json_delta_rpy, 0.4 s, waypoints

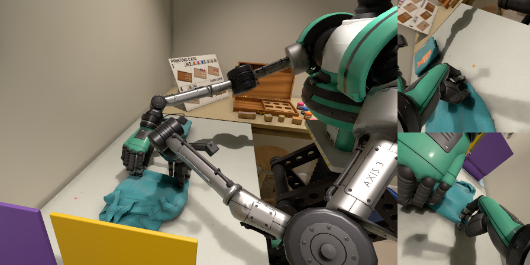R 578 124 19, 7 16 -99, 9 98 16, 11, tips 15 32 124, 21 56 125, 4 60 125, -13 54 121, -27 57 109. L 436 135 19, 0 9 -100, 1 100 9, 8, tips 15 -37 123, 21 -60 125, 4 -61 125, -13 -57 122, -28 -58 109. Base. Camera 307 592 438, 17 -87 -47, -98 -22 5

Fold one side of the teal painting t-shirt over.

{"right": {"position": {"x": 0.3, "y": 4.7, "z": -3.3}, "rotation": {"roll": -0.2, "pitch": 0.2, "yaw": 0.0}, "grip": 0.00, "thumb": {"thumb_x": 0.3, "thumb_y": 9.7, "thumb_z": -3.1}, "index": {"index_x": 0.0, "index_y": -3.6, "index_z": -0.5}, "middle": {"middle_x": 0.0, "middle_y": -2.6, "middle_z": 0.0}, "ring": {"ring_x": 0.0, "ring_y": -0.7, "ring_z": 0.0}, "little": {"little_x": 0.0, "little_y": -0.8, "little_z": 0.0}}, "left": {"position": {"x": 0.2, "y": 4.7, "z": -3.1}, "rotation": {"roll": 0.0, "pitch": 0.1, "yaw": 0.0}, "grip": 0.00, "thumb": {"thumb_x": 1.1, "thumb_y": -7.2, "thumb_z": -2.1}, "index": {"index_x": -0.9, "index_y": 6.3, "index_z": -2.3}, "middle": {"middle_x": 0.0, "middle_y": 3.3, "middle_z": -1.2}, "ring": {"ring_x": 0.1, "ring_y": 1.4, "ring_z": -0.2}, "little": {"little_x": 0.1, "little_y": 1.0, "little_z": 0.0}}}
